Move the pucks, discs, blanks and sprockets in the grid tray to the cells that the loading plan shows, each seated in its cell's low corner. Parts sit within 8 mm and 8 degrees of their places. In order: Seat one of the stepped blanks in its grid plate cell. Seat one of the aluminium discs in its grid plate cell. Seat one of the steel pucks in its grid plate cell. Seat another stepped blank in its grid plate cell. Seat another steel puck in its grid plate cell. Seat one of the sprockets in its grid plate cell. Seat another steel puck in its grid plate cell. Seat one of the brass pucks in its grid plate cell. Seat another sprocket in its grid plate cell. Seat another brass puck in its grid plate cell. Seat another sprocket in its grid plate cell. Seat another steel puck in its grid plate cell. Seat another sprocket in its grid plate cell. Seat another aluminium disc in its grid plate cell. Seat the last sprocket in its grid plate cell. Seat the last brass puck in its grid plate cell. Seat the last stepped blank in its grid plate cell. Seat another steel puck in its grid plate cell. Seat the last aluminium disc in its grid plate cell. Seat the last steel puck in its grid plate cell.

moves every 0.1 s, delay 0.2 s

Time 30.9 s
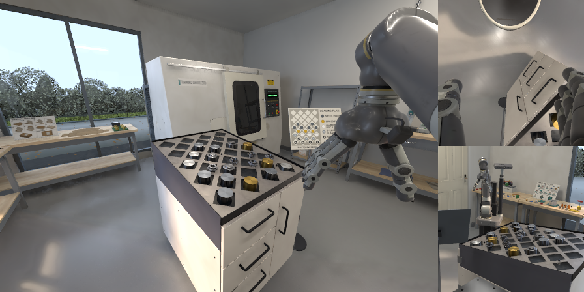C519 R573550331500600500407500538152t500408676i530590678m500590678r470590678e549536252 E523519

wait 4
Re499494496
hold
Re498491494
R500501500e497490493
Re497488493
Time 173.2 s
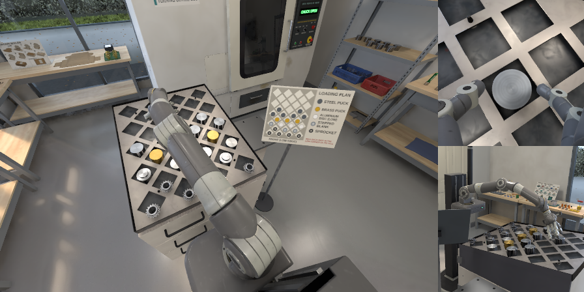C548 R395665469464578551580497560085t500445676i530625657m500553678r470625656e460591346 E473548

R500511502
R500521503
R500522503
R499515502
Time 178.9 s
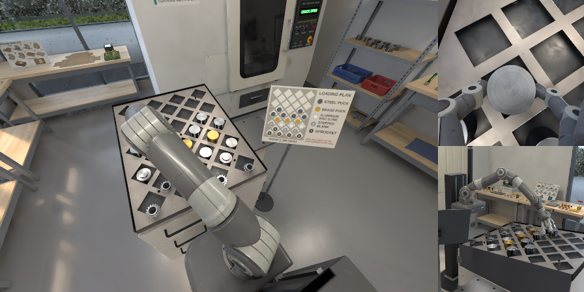C548 R386670437464578551580498560068t500454676i530623658m500545678r470626656e453570324 E473548

hold
hold
R502503499
R503511499
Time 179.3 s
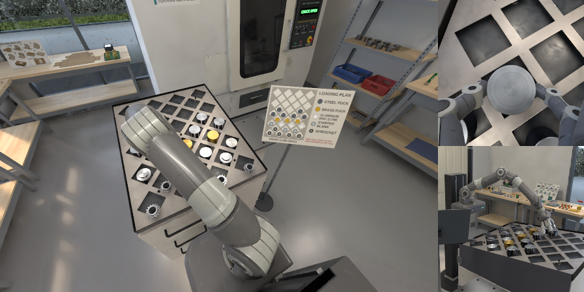C548 R386669437464578551580498560068t500454676i530623658m500545678r470626655e454570324 E473548

R504512497
R504505495
R503500493
R502498495
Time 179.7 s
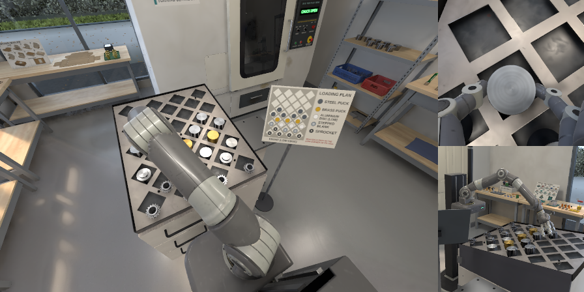C548 R387676436464578551580498560068t500454676i530624658m500545678r470626655e454572326 E473548

R502497497
hold
hold
R501499498t500524495m500464491
Rt500508499i500501499m500487498
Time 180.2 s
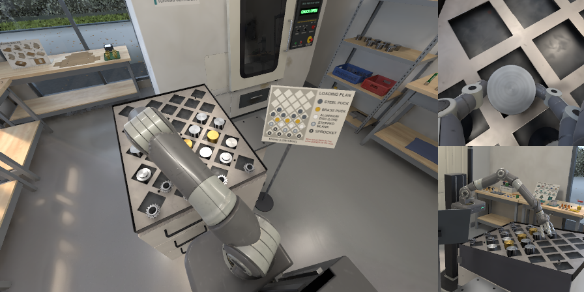C548 R387677436464578551580497560068t500454676i530624658m500545678r470626655e454571326 E473548

R502498498t500499500i500501500m500501500
R502495498t500498500m500502500
R502486497t500497500i500501499m500502500
R503476496t500496500i500499501m500503500
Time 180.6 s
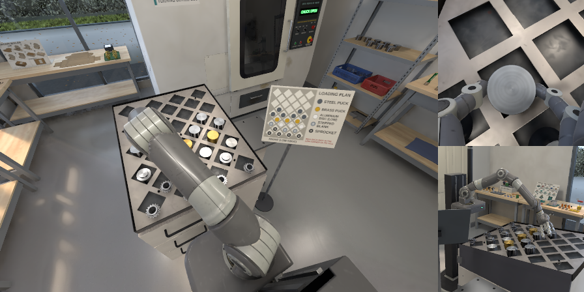C548 R387676436464578551580497560072t500452676i530623659m500547678r470626655e454571326 E473548

R503467495t500491500i500501500m500508500r500499501
R503463493t500493500m500507500
R508469488i500501499m500504500
R514477481
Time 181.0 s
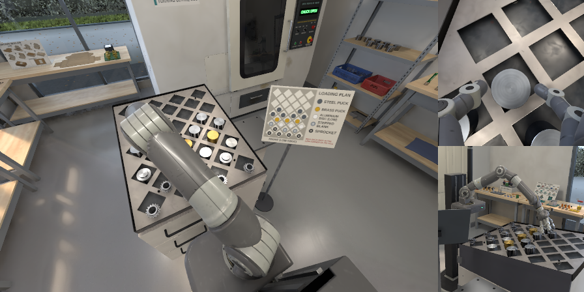C548 R387664434464578552580498560083t500446676i530624658m500552679r470626656e455563321 E473548

R521476473
R525472466i500502498
R526469463i500503497
R525471465
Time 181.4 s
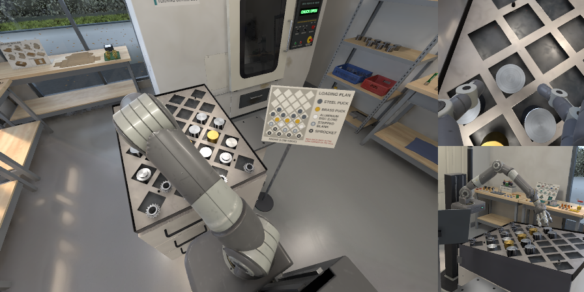C548 R395652424464578552580498560087t500444676i530622659m500554678r470625656e464549310 E473548

R520478473
R514485482
R507493491
hold
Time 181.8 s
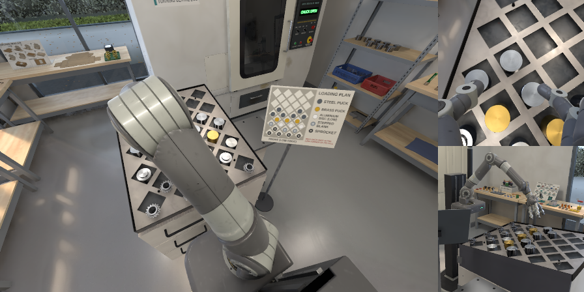C548 R404640411463577552580498560087t500444676i530622659m500554678r470625656e473538299 E473548

hold
hold
hold
hold
